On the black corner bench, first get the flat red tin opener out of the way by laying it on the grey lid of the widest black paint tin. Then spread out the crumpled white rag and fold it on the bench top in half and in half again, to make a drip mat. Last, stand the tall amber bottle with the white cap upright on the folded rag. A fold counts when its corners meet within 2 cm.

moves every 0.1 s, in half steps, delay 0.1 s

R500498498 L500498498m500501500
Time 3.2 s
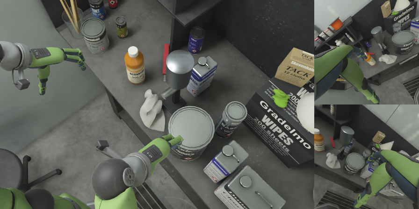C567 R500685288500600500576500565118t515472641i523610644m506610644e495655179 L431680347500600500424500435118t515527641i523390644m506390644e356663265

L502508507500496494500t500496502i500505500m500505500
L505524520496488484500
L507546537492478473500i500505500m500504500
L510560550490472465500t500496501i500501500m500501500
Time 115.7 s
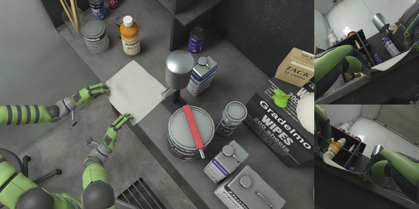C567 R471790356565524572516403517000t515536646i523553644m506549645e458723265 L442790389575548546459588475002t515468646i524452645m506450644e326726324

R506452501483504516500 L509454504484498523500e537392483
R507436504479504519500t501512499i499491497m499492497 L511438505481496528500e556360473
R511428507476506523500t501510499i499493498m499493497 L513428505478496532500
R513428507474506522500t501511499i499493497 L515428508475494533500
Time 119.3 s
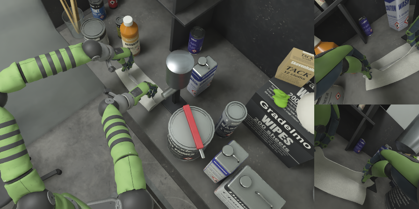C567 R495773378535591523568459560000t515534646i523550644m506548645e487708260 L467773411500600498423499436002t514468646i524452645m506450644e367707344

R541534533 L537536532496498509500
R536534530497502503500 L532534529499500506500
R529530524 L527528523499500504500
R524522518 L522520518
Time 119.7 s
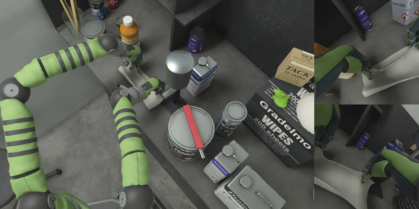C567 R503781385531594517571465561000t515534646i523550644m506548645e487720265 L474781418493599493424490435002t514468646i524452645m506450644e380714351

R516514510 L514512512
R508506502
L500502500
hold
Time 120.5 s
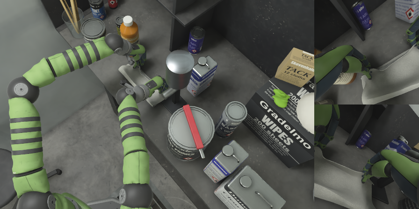C567 R507784389531594517571465561000t515534646i523550644m506548645e486727267 L478784421492599493425489435002t514468646i524452645m506450644e385718354

hold
R501496496
hold
R501498496
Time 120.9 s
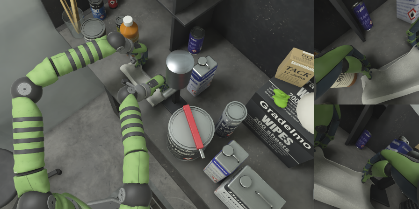C567 R508784390531594517571465561000t515534646i523550644m506548645e486729268 L479784423492599493425489435002t514468646i524452645m506450644e387719354

L499498498
Lt502485499
Rt500507500i499497498m500499497 L500496498t501492500i498504497m500501498
R501496496t500492501i500508499m500510498 Lt501506501i499491499m500491499
Rt500482501i500516500m500517499 L500496498t501516500i500483499m500486499
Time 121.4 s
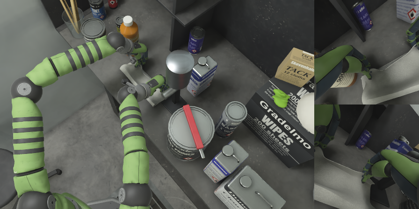C567 R508784390531594517571465561002t515534646i523551643m506551644e486730268 L479784423492599493425489435004t514468647i523450644m507447644e387719354

Rt500479500i500516500m500516500 Lt501518500i500483500m499485500
Rt500487500i500509501 Lt500512499m500491500
Rm500503500 Lt500504500i500497500
hold
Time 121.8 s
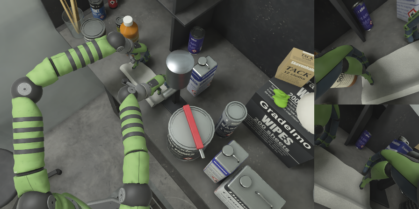C567 R508784390531594517571465561035t515516647i523566644m506566644e486730268 L479784423492599493425489435036t515484646i523433644m506433644e387719354

hold
Rt500497499 L500496498
R501498496
L500494498
R502494499 L502494499
R504488501 L506486501
R507476504 L510476502
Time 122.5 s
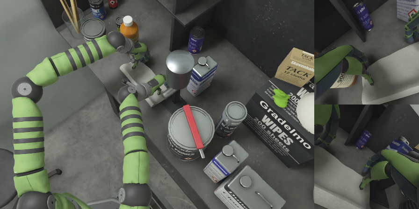C567 R508784390531594517571466561036t515515646i523566644m506567644e485730268 L480783423492599493425489435037t515485647i523434644m506433643e388719354

R510460502502498500500t500499500 L509458504
R507448498506494500500t499500500 L508448502
R490448483506490500500t499500500 L500450494
R471458468506484500500t500501500e545412468 L494458484
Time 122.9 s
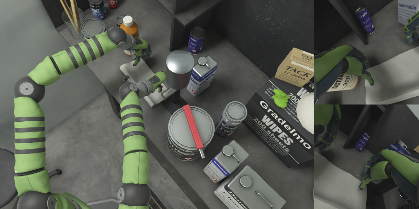C567 R510778392530593519571465561037t515515646i523566644m506567644e485728268 L481778424492599493425489435037t515485647i523434644m506433643e390718354

R459462459504482499500 L488464481502498499500
R451462449506478500500 L488468474
R442460434507474498500 L485468469500496498500
R436458418507468498500 L485470461
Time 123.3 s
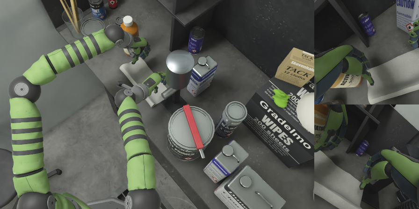C567 R503770386529592526563462568036t515516646i523566644m506567644e493710260 L480771422492600494425490435037t515485647i523434644m506433643e387713352

R437460406509464498500e543396418 L489474460502496499500
R443462397511460499500e549404411 L495482462502496499500
R449464392513458499500t500499500 L499488463502494499500
R456466388511460499500 L501494465
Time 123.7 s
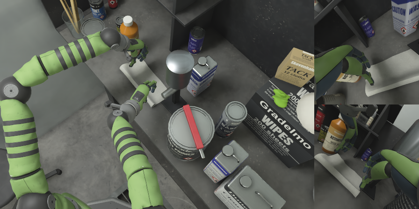C567 R491763370524589538545455577036t515516646i523566644m506567644e501690245 L478766415494600495426492433037t515485647i523434644m506433643e382707348

R470470383509464498500 L501496469500496498500
R483474378509468498500 L504498476500496498500
R492474376508472500500 L503498478
R496474377508472500500 L506500477502496499500
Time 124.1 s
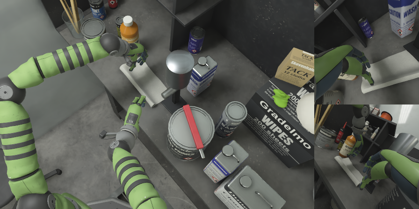C567 R484757350515586549525449582036t515515646i523566644m506567644e509676226 L478766410495600495428493430037t515485647i523434644m506433643e380703346

R495474379506472500500 L505500479
R496476386507474498500 L505500479502496499500
R498480402506478500500 L504500483
R499486430504482499500 L503500486
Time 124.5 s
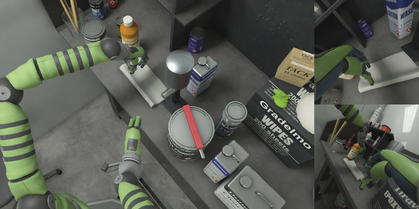C567 R482752327506583556510444582036t515515646i523566644m506567644e517668205 L479766406496600496430494429037t515485647i523434644m506433643e379701344

R501490465
R499494487
hold
R500498498
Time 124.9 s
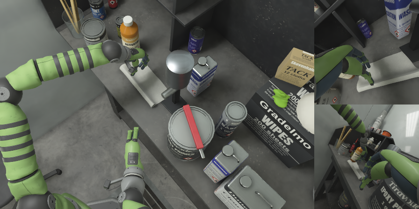C567 R481751319502582557503443582036t515515646i523566644m506567644e519666196 L479767405496600496430494428037t515485647i523434644m506433643e379700344

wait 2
L500514485500506500500
L499530473500512500500
L497552462500520500500
L496560458500522498500
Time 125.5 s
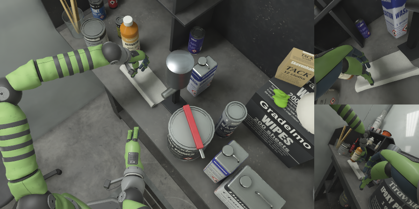C567 R481751319502582557503443582036t515515646i523566644m506567644e519666196 L479770402495600496427494432037t515485647i523434644m506433643e377702344

L499560465500516498500
L498550475500508500500
L500538484
L501530488
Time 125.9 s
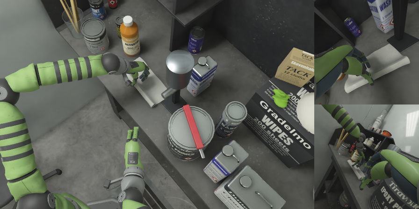C567 R481751319502582557503443582036t515515646i523566644m506567644e519666196 L479780397496600497421495439037t515485647i523434644m506433643e375705345

L502516492
hold
L499498498
hold
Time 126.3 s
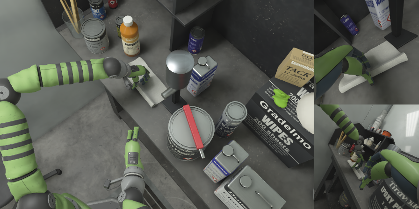C567 R481751319502582557503443582036t515515646i523566644m506567644e519666196 L479785396495600497421494439037t515485647i523434644m506433643e375706346

hold
Lt500497500i500504500m500502500
Lt500495500i500506500m500505500
Li500506500
Lt500495500i500506500m500505500
Lt500495500i500506500m500505500
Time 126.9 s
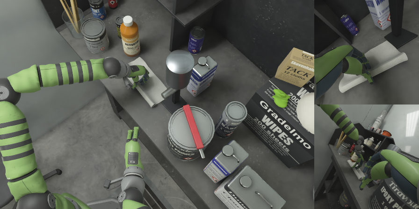C567 R481751319502582557503443582036t515515646i523566644m506567644e519666196 L479785396495600497421494439028t515481647i523439644m506437643e375706346

Lt500495500i500506500m500505500
Lt500495500i500506500m500505500
Lt500495500i500506500m500505501
Li500506499m500505500
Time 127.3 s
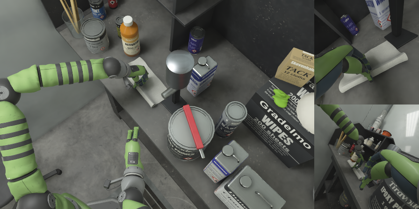C567 R481751319502582557503443582036t515515646i523566644m506567644e519666196 L479785396495600497421494439016t515475647i524446644m506443643e375706346

Lt500496500i499506500m500505500
Lt500496500i499506500m500506500
Lt500496499i500506500m500505500
Li500506499m500506499
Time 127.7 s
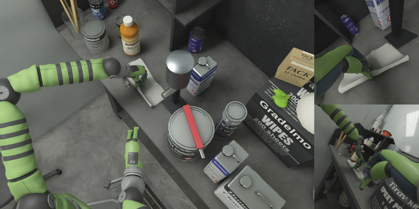C567 R481751319502582557503443582036t515515646i523566644m506567644e519666196 L479785396495600497421494439004t515471647i523453644m506450644e375706346

Lt500496499m500506499
Lt499500500i499503499m500505500
Lt500497500i498505498m500501500
Lt500491499i497508496m499502498
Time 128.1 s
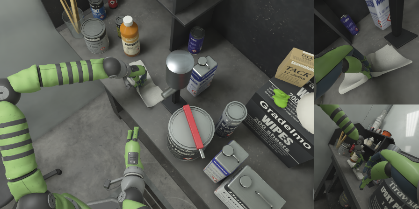C567 R481751319502582557503443582036t515515646i523566644m506567644e519666196 L479785396495600497421494439000t515471646i524456645m507456644e375706346

Lt501485499i497510495m499503497
Lt501483499i496512494m499504497
hold
hold
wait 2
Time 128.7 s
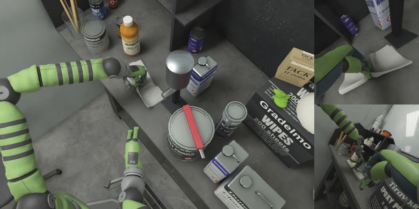C567 R481751319502582557503443582036t515515646i523566644m506567644e519666196 L479785396495600497421494439000t514469646i524456645m506455644e375706346

hold
hold
R502502515495510503500 Lt502486499i497509495m500502498
R504506532491520504500 L500496498t501498501i500497498m501493500
R503508544488526505500 Lt501511501i501483500m501482500
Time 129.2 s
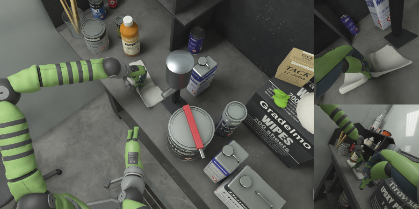C567 R482751319503582557504443582036t515515646i523566644m506567644e519666197 L479785396495600497421494439000t514469646i523456645m506455644e375706346

R503508544489526503500 L499494498t501516500i501479500m500482500
R502510542489526503500 Lt500516499i499483500m500486500
R503512546489528503500e463510559 L499492496t500507499
R504520567484536506500 L498488500
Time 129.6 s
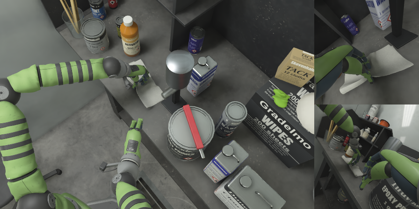C567 R483753328509587549520450584036t515515646i523566644m506567644e513667207 L479784396495600497421494439032t515482647i524435644m506436643e375706346

R506530592480542507500 L498482501
R505540611477548509500 L492474506
R506546617477550509500 L489468512
R504544608478548507500 L475470527
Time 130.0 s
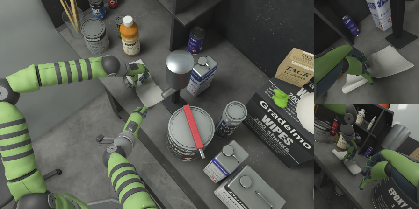C567 R485760346516593532548464580036t515515646i523566644m506567644e502678232 L478781397495600497421494439035t515483647i523433644m506433643e374705345

R506542600480546507500 L465480541498500501500
R510544591482540506500 L456486551497500503500
R517552587486534505500 L450488560497500503500
R521552573491526504500 L451492556
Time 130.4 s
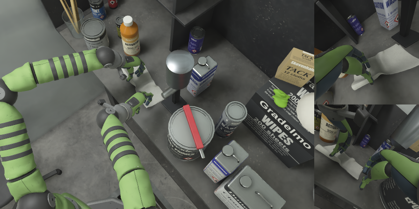C567 R486768363518597515569477569036t515515646i523566644m506567644e494692249 L473778404495600496421493439035t515483647i523433644m506433643e372707346

R520546559493520502500 L460500546500500502500
R515530539496514501500 L475502527
R508516518 L487502511
hold
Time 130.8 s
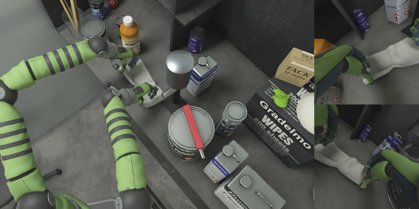C567 R489777374517598506579483559036t515515646i523566644m506567644e485712262 L465778413493600495421492439035t515483647i523433644m506433643e370711347

L499496498
hold
R501498496
hold
R499500496 L501500496
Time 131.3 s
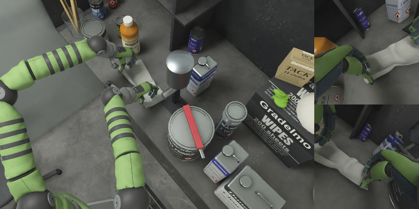C567 R490778375517598506579483559036t515515646i523566644m506567644e485713263 L464778414493600495421492439035t515483647i523433644m506433643e370711347

R494510492500504500500 L499512496500504498500
R488524489500506500500 L499526496502508499500
R488534489500506500500 L497534497502506499500
R493534494 L501530496
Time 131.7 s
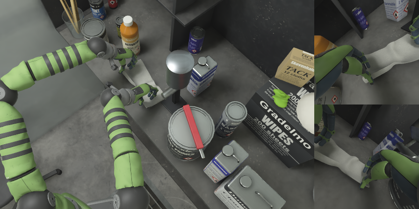C567 R488782374517598506581483556036t515515646i523566644m506567644e484714263 L464782414494600496419493442035t515483647i523433644m506433643e369714348

R499522496 L501518496
hold
R501498496
hold
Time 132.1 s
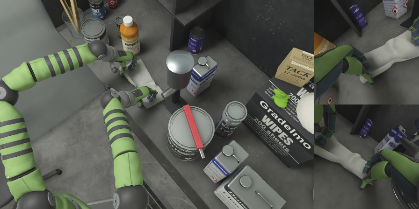C567 R488785374517598506581483556036t515515646i523566644m506567644e483715264 L464785414494600496419493442035t515483647i523433644m506433643e369715348

hold
Rt500503500i500497500m500497500 Lt500497500i500503500m500502500
Rt500505500i500494500m500495500 Lt500495500i500505500m500505500
Rt500505500m500495500 Lt500495500
Rt500505500i500494500m500495500 Lt500495500i500505500m500505500
Rt500505500i500494500m500495500 Lt500495500i500505500m500505500
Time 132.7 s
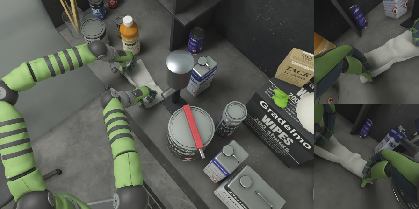C567 R488785374517598505581483556026t515520647i523561644m506561644e483715264 L464785414494600496419493442025t515478647i523438644m506438643e368715348

Rt500505500i500494500m500495500 Lt500495500i500505500m500505500
Rt500505500i500494500m500495500 Lt500495500i500505500m500505500
Rt500505500i500494500m500495500 Lt500496499i500505500m500505500
Rt500505500i500494500m500495500 Lt500496499i500505500m500505500
